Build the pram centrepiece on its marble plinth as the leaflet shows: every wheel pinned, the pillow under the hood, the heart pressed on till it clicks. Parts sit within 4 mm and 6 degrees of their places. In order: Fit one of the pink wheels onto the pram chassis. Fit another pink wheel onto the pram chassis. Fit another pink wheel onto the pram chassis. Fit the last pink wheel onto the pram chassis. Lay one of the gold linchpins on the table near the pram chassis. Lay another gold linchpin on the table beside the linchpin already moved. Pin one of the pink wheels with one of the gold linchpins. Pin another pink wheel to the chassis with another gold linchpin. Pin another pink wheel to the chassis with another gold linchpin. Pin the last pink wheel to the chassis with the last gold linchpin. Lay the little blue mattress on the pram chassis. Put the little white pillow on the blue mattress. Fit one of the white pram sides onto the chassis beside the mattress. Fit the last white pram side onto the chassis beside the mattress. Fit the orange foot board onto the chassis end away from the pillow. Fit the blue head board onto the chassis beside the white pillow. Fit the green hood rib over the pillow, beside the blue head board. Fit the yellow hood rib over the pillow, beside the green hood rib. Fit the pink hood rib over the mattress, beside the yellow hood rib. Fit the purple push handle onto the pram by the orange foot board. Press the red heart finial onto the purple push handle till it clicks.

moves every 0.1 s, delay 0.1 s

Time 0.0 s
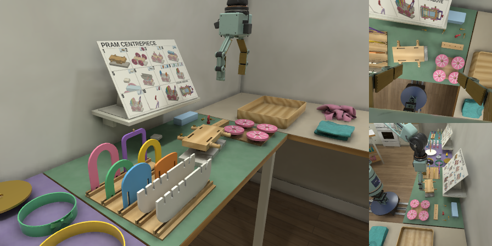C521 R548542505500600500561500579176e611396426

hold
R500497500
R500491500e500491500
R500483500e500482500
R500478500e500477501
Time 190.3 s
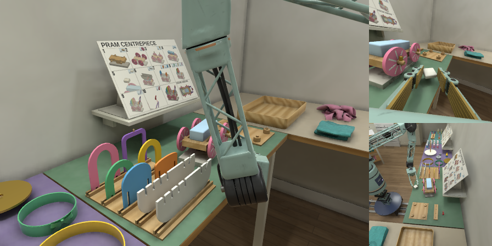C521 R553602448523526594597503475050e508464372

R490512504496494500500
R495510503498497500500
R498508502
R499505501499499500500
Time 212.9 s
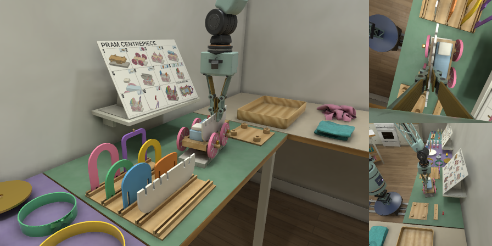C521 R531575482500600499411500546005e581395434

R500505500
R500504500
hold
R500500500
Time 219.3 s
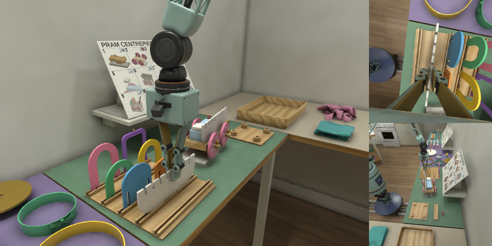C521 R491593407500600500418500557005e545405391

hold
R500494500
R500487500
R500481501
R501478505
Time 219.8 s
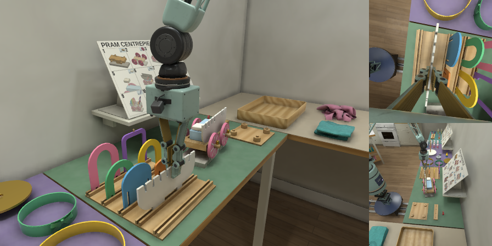C521 R491590407499600500418500557005e546403390

R502475514
R503471525500499500500
R505465535
R507460543500499499500
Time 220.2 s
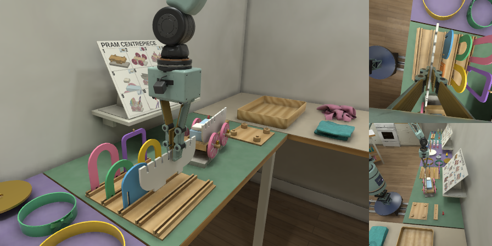C521 R492578414499600500417499556005e553396392

R508459549500499499500
R510464552500498499500
R513471555501498499500
R516476558501498499500
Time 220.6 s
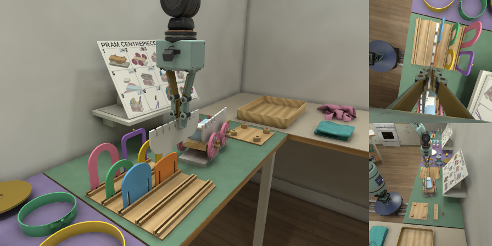C521 R496562435499600498416500554005e565389401

R518481560501498499500
R519485560501497500500
R519487559502497500500
R519488558502498499500
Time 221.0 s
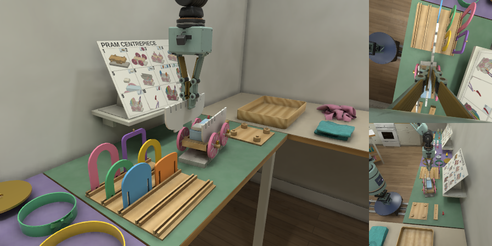C521 R504554460499600498414500551005e574387413

R517494552502498499500
R514502545502498499500
R510514536
R507525530502499500500
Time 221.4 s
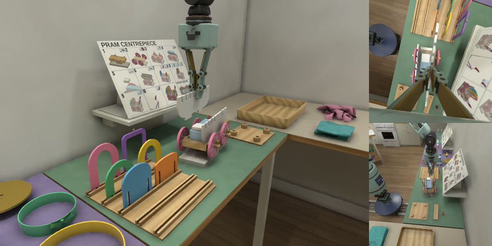C521 R512552481500600498413501549005e579389424

R505531524502498500500
R504530517
R502527510
R501523506
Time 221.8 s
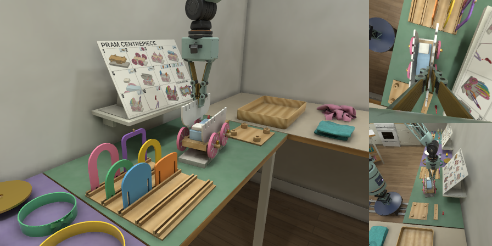C521 R514564490500600499412501547005e577397433

R501518503
R500512501
R500507499
hold
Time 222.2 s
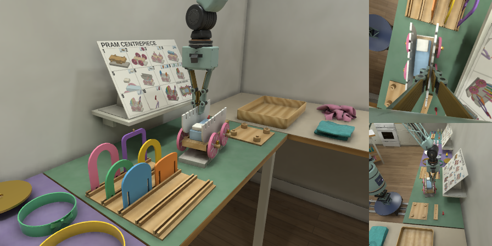C521 R514571491500600500412500547005e574401436

hold
hold
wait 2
R500502500
R500503500500499499500
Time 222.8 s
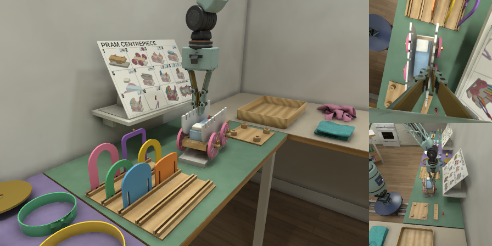C521 R514571491500600500412500547005e574401436

R500505500
R500505500500500500500
R500506500
R500505500
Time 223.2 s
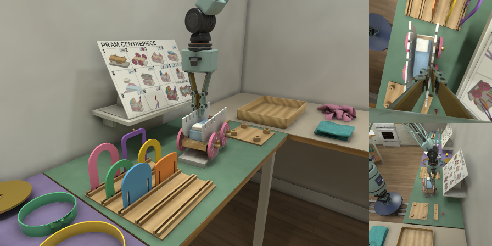C521 R514574491501600500411501547005e573403437

R500505500
R500505500
R500506500
R500505500
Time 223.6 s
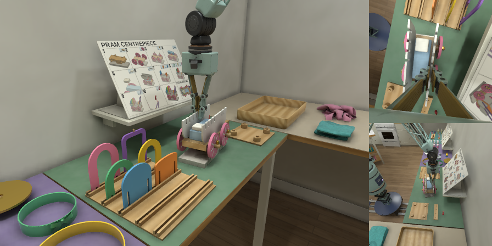C521 R514576491500600500411500547005e572404438

hold
hold
R500500500
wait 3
R500500500500500500514
R500500500500500500509
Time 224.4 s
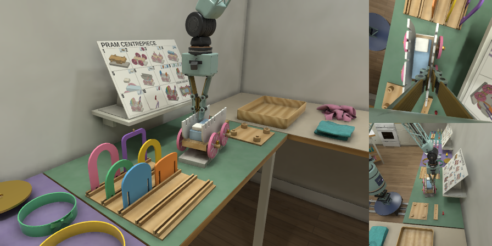C521 R514577491500600500411500547005e572404438

hold
hold
hold
hold
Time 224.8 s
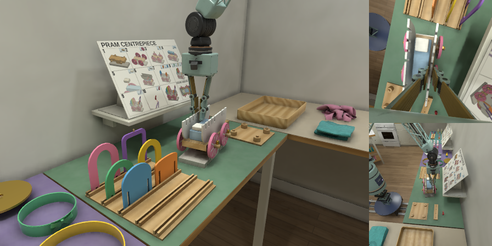C521 R514577491500600500411500547015e572404438

R500495500
R500488500
R500480500
R500477499500500500517
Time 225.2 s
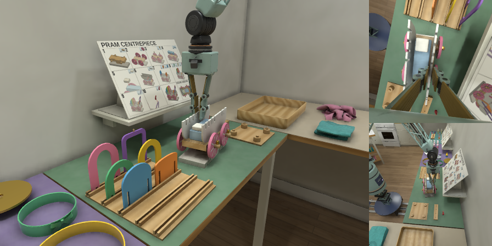C521 R514574491500600500411500547015e573403437

R499478497
R496482492
R492488483499501499500
R489493473
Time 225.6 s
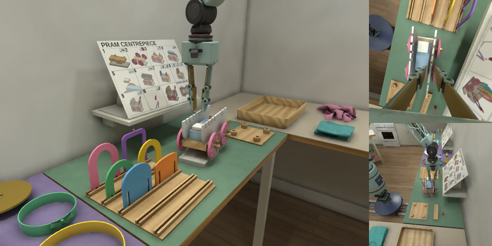C521 R514566490500600500412500547032e576398433

R483495462500502500500
R479494451500503500500
R476496444500503500500
R475501443499503500500
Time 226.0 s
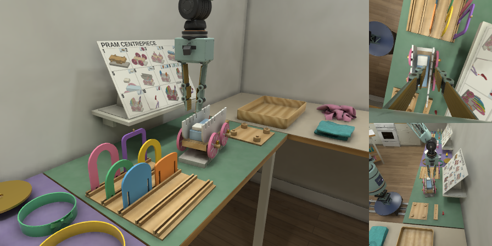C521 R507562474500600500413500549032e573394424

R475508443499503500500
R476514444499503500500
R477521445499503500500
R478525448
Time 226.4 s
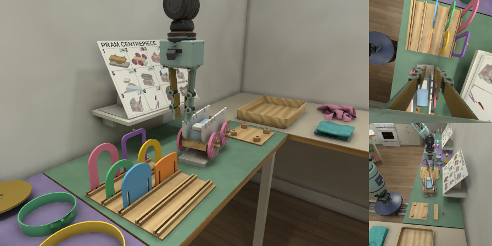C521 R497564453500600501415500553032e565393410

R481524454498502501500
R484522462498502501500
R488521472
R491521481499501501500
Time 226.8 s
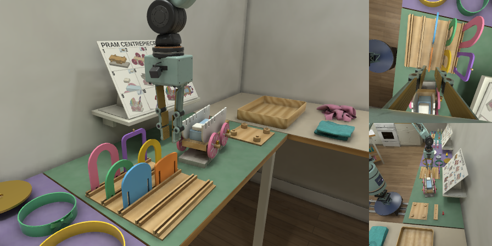C521 R488575431501600501417500556032e554398401

R496517491
R499512497
R500507500
R500502500499500501500
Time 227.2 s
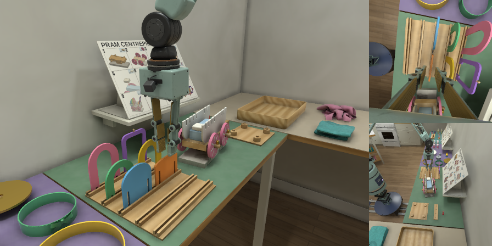C521 R485582426501600501418500557032e549403399

R500499500
hold
hold
hold
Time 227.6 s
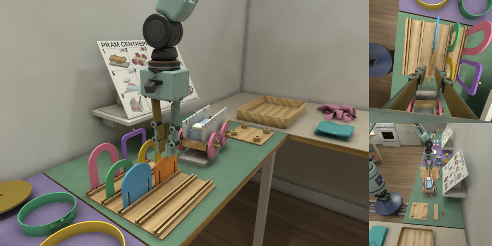C521 R485583426500600500418500557032e550403400

R500503500
R500506500
R500510500
R500512500
R499514500
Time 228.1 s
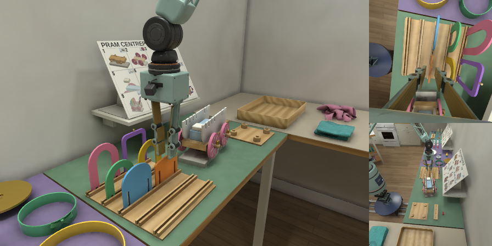C521 R485585426500600500418500557032e548404400

R499515500
R500511500500500501500
R500507501
hold
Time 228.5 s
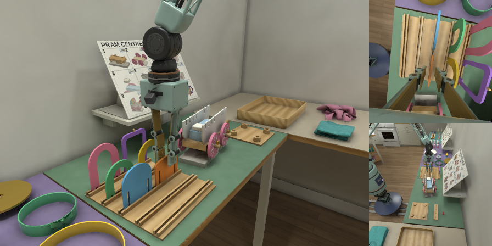C521 R485591426500600500418500557032e546408401

R500502500
hold
R500500500500500500468
hold
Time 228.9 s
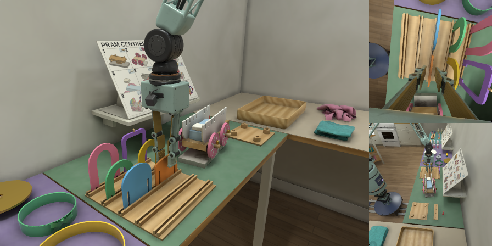C521 R485592426500600500418500557032e545408402

hold
hold
hold
hold
